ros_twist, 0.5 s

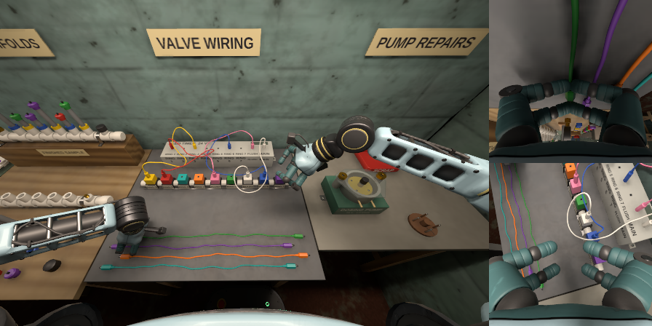R 440 -112 192, 15 57 -81, 97 -26 -1, 30, tips 19 -24 110, 19 23 109, -19 23 109, -19 -23 110. L 307 379 0, 0 43 -90, -100 0 -1, 0, tips 18 7 106, 19 -7 106, -19 -5 107, -19 4 107. Base. Head 0 49. Camera 130 -1 591, 66 0 -75, 0 -100 0

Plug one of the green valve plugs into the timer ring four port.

right_twist: {linear: {x: -0.017, y: 0.047, z: -0.009}, angular: {x: 0.30, y: -0.07, z: 0.00}}
right_gripper: {position: 0.039}
right_thumb: {thumb_x: 0.000, thumb_y: 0.000, thumb_z: 0.000}
right_index: {index_x: 0.000, index_y: 0.000, index_z: 0.000}
right_middle: {middle_x: 0.000, middle_y: 0.000, middle_z: 0.000}
right_ring: {ring_x: 0.000, ring_y: 0.000, ring_z: 0.000}
left_twist: {linear: {x: 0.007, y: -0.022, z: 0.083}, angular: {x: -0.11, y: 0.00, z: 0.00}}
left_gripper: {position: 0.000}
left_thumb: {thumb_x: 0.000, thumb_y: 0.008, thumb_z: 0.011}
left_index: {index_x: 0.000, index_y: -0.010, index_z: 0.017}
left_middle: {middle_x: 0.000, middle_y: -0.010, middle_z: 0.018}
left_ring: {ring_x: 0.000, ring_y: 0.010, ring_z: 0.020}
cmd_vel: {linear: {x: 0.000, y: 0.000}, angular: {z: 0.000}}
head: {pan: 0.00, tilt: 0.00}
